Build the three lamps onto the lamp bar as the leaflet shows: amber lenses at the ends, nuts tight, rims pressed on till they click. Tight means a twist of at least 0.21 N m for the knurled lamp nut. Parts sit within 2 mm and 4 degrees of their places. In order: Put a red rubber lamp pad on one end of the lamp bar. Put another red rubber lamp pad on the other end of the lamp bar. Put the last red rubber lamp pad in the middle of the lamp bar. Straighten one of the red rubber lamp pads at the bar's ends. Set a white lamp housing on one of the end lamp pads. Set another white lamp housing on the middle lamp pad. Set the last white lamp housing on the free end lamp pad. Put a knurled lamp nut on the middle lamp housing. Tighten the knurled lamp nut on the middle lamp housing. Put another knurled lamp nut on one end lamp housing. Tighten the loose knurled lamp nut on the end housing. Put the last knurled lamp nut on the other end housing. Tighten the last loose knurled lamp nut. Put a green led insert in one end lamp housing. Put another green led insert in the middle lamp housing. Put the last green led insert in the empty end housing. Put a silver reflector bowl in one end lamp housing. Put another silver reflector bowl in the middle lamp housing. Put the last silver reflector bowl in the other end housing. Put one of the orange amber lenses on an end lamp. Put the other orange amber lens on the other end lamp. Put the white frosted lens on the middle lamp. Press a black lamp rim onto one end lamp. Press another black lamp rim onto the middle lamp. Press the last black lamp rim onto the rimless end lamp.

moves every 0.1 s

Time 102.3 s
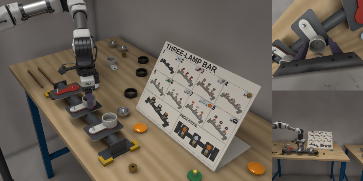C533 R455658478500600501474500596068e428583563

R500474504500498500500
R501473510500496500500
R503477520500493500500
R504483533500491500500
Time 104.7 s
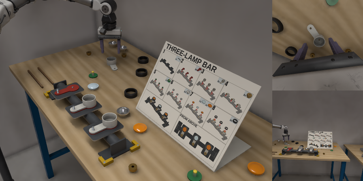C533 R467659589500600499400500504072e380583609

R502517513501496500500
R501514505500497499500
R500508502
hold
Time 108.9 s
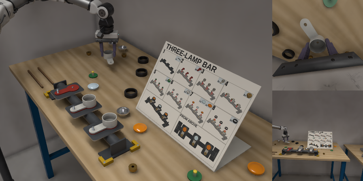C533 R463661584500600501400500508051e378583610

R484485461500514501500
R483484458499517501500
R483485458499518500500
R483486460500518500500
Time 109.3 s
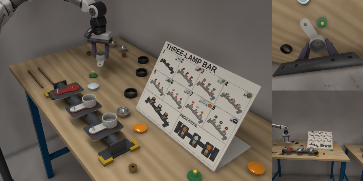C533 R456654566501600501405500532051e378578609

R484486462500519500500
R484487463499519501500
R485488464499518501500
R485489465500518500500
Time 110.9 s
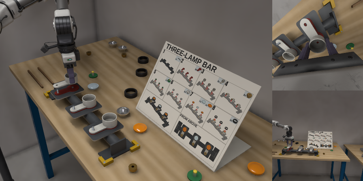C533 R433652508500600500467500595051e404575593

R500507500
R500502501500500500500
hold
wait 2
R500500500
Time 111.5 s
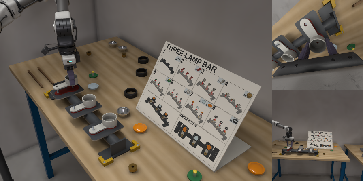C533 R433653508500600500468500595051e405575592

R500501500
R500502500
R500503500
R500504500
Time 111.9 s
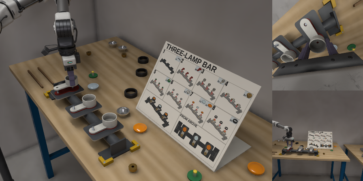C533 R433655509500600500468500595051e405576592

R500505499
R500504499
R500503500
hold
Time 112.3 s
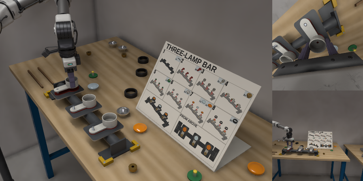C533 R433656508500600500468500595051e406577592

hold
R500500500
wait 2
R500502500
R500504500
R500505500
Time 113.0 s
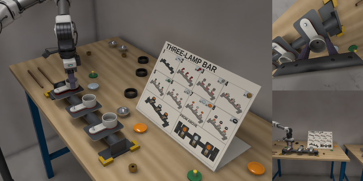C533 R433658508500600500468500595051e406577592

R500506500
R500505500
R500504500
hold
hold
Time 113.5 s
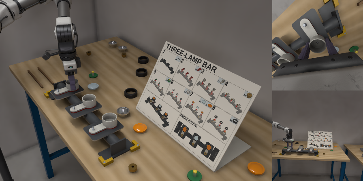C533 R433659508500600500468500595051e406578592

R500502500500500500517
hold
hold
hold
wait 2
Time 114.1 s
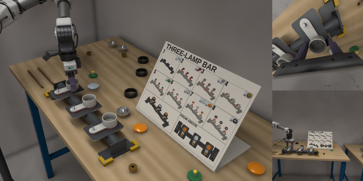C533 R433660508500600500468500595068e406579592

hold
hold
R500490500
R500481501500500500482
R502475504500499500500
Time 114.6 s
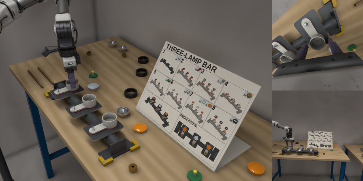C533 R433654509500600500468500595068e405576592

R505474509500497500500
R510477520500496500500
R515483530500495500500
R520489539500493500500
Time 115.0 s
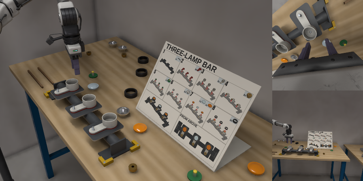C533 R438645519501600500461500592050e397572597

R522494544500491500500
R523498546500490500500
R523501547501490500500
R524503547501490500500
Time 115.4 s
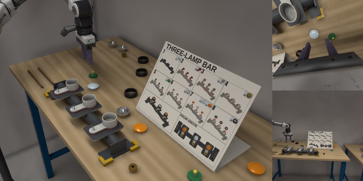C533 R448645539500600500448500585050e387574604

R524504546500489500500
R523505546500489500500
R523506547501489500500
R523507546501488500500
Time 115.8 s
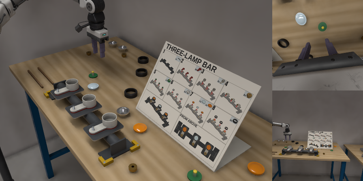C533 R457647560499600500434500576050e382577607

R523508546500488499500
R523509546500489499500
R523510546501489500500
R524510545501489500500
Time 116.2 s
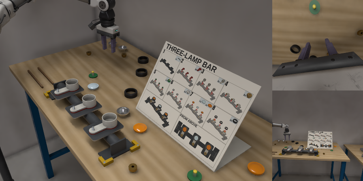C533 R467651580499600500422499563050e381581608

R523511545500490499500
R523513545500491499500
R523515545501491500500
R522516542501492500500
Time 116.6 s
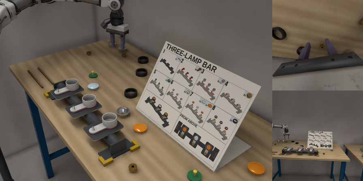C533 R476657600499600500414499551050e386586607

R520518537501493499500
R515520529501495499500
R511520521500496499500
R508517512
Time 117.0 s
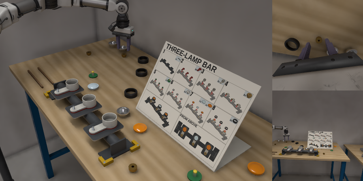C533 R482665612500600499411500545050e392593605

R504514505501498500500
R501508501501499500500
hold
hold
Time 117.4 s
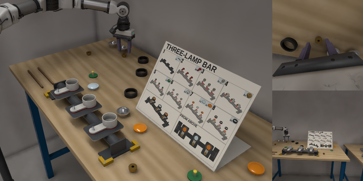C533 R482668613500600500410500544050e393595604

hold
hold
R499502500500506500500
R498505501500511500500
R498510501500511500500
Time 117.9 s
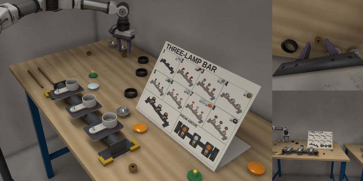C533 R482669613500600500414500551050e393596604

R499514501500509500500
R500514501500505500500
R500512500500502500500
R499507500
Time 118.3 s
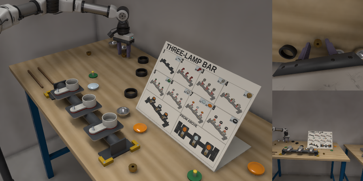C533 R482675613500600500419500558050e393599604

hold
hold
R501500500500500500460
R501500500500500500460
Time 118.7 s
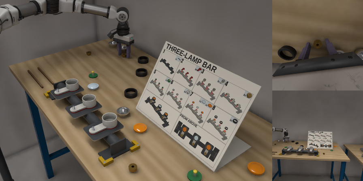C533 R482675613500600500419500558050e393599604

R500500500500500500460
hold
hold
R500500500500500500460
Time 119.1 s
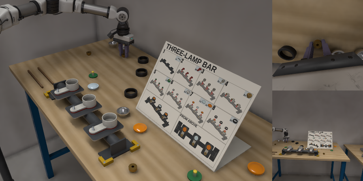C533 R482675613500600500419500558027e393599604

hold
hold
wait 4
R500490500
R500481500
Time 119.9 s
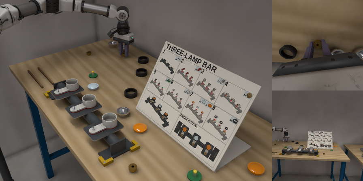C533 R482672613500600500419500558027e393598605

R500477500
R500479500
R500487500
hold
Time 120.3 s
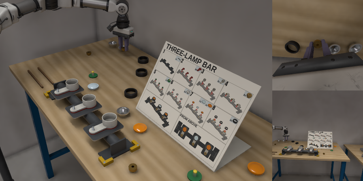C533 R482666613500600500419500558027e392594605

R500500500
hold
R499499498
R497498491500499500500
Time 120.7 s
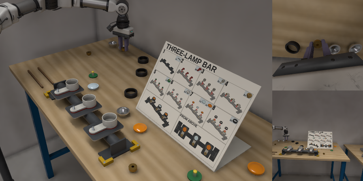C533 R481665612500600500419500558027e392594605

R495497482500498500500
R491495471500497500500
R489493463500497500500
R487491456499496500500
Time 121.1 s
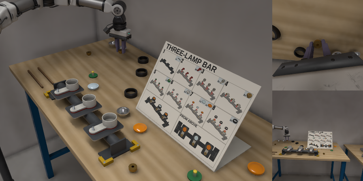C533 R478663599500600501416500555027e389591606

R486491452499494500500
R486490451499494501500
R485490451499493501500
R485489451500493500500
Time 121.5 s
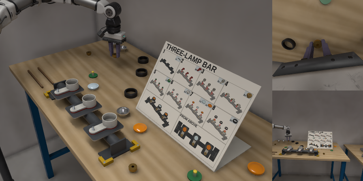C533 R472659577500600500411500546027e387586607

R486489451500493500500
R486489451499492501500
R486489450499491501500
R486489451500491500500
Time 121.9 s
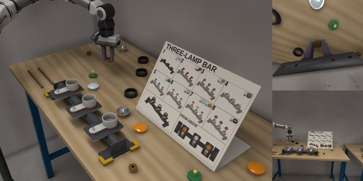C533 R466654556500600500406500534027e390581604

R485489451500492500500
R485490451499492501500
R486490451500491501500
R486490451500491500500
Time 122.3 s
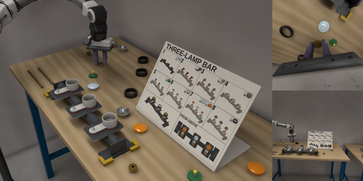C533 R460650534500600501402500522027e397576599

R486490451500491500500
R486491452499492500500e520486478
R486492451499492500500e521487476
R486492451500492500500e523491474
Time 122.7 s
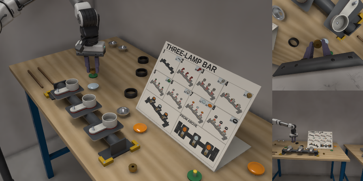C533 R454646513500600500400500509027e406570590

R485493451500492501500e524496472
R485494451500492501500e526508474
R486496450500493500500e527511471
R486498450500494500500
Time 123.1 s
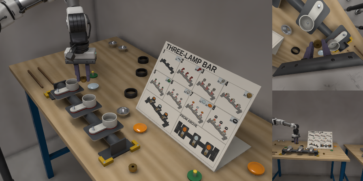C533 R448644491500600501400500498027e417572577

R486501451500494500500
R487505455499494500500
R488510460499496500500
R491516471500497500500
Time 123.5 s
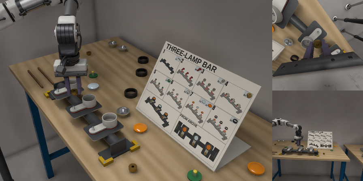C533 R443647472500600500400500491027e426572561

R495520481500497500500
R498518490
R499514497
R499507500
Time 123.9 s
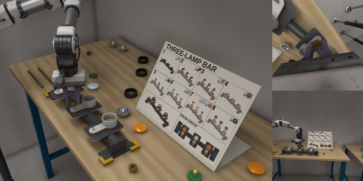C533 R442654468500600500401500488027e430575556

hold
hold
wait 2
R501501500
R501502500
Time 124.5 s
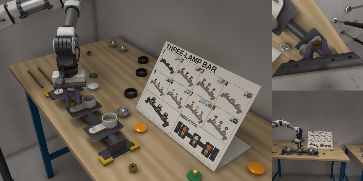C533 R442654468500600500401500489027e430576556

R501502500
R500503500
R500505499
R500507500
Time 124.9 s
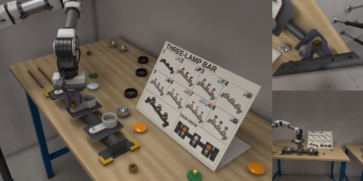C533 R442656468500600500401500489027e430576555

R500506500
R500505500
R500503500
hold
hold
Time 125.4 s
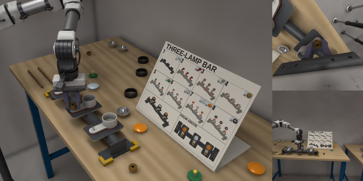C533 R442658468500600500401500489027e430577555

R500500500500524500500
R500500500499548500500
R500500500499556500500
R500500500499557500500
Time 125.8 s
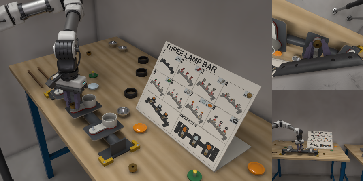C533 R442658468500600500410500543027e431580556

R500500500499557500500
R500500500499557499500
R500500500499557499500
R499500500499557499500
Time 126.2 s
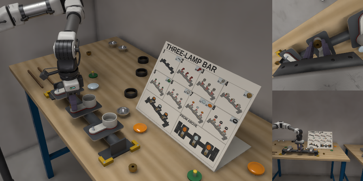C533 R442658468500600500474500597027e431583557

R499500500499557500500
R499500501499557500500
R499500501499557500500
R500500501499557500500
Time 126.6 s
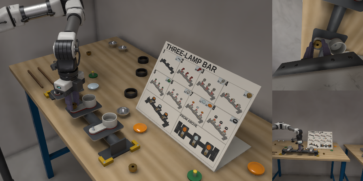C533 R442658468500600500556500583027e431586557

R500500501500557500500
R500500501500553500500
R500500501500534500500
hold
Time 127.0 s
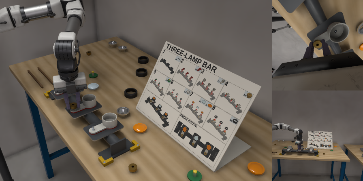C533 R442658468500600500597500526027e431588558

hold
hold
R500500501500500500514
R500500501500500500509
hold
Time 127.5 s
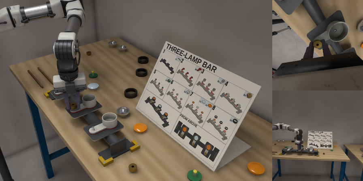C533 R442658468500600500597500524027e431588558

hold
R500500501
hold
R500500500500487500500
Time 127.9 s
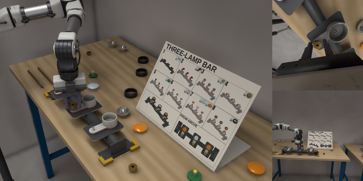C533 R442658469500600500597500524036e431588558

R500500500500466500500
R500500499500451501500
R500500499501446501500
R500500500501445500500
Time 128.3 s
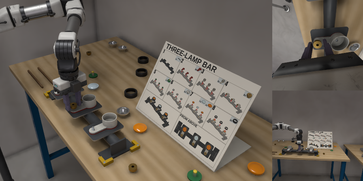C533 R442658468500600500563500577036e431586557

R500500500500445500500
R500500500500445500500
R500500500500446500500
R500500500500446500500
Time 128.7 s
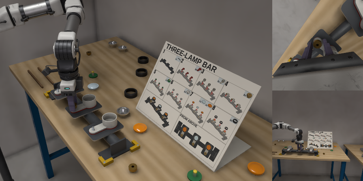C533 R442658468500600500486500599036e431584557

R500500500500445501500
R500500500500445501500
R500500500501445500500
R500500500501446500500
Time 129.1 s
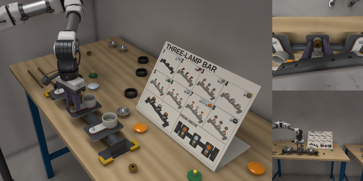C533 R442658468500600500418500557036e431581556

R500500500500446500500
R500500500500445500500
R500500500500445500500
R500500500500446500500
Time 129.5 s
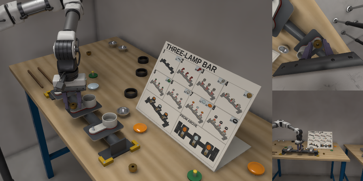C533 R442658468500600500402500478036e430577555

R500500500500446500500
R500500500500445501500
R500500500501445501500
R500500500501445500500
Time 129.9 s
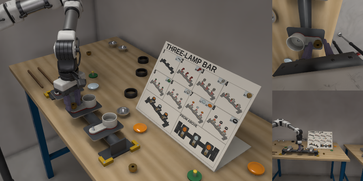C533 R442658468500600500449500414036e430573554

R500500500501445500500
R500500500500446500500e499497500
R500500500500446500500e501506503
R500500501500445500500
